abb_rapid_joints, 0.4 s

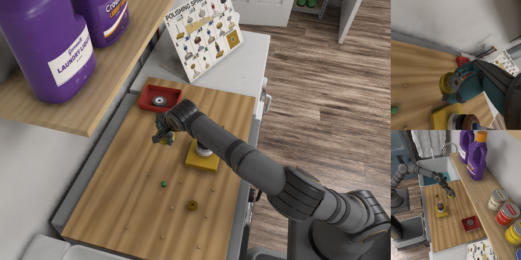R joints -29 50 -67 77 34 46 19, 601 -161 163, 1 0 -100, 65 -76 0, 49, tips 13 9 105, 20 71 105, 5 70 105. Torso joints 539. Base. Camera 391 407 902, 13 -63 -76, -97 -23 3
MoveAbsJ [-29.3,49.6,-67.4,76.9,34.3,46.3,18.8], vmax, fine, tool0;
g_MoveTo 49.5;
Set_thumb [12.7,8.5,104.7];
Set_index [19.6,70.9,105.2];
Set_middle [5.0,70.3,105.0];
Set_torso [539.0];
Set_base [0.0,0.0,0.0];

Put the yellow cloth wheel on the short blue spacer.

MoveAbsJ [-32.3,24.2,-71.0,91.3,29.6,44.9,-10.9], vmax, fine, tool0;
g_MoveTo 34.8;
Set_thumb [13.0,24.4,103.0];
Set_index [19.0,64.1,104.7];
Set_middle [5.0,61.6,103.2];
Set_base [-0.1,0.3,0.0];
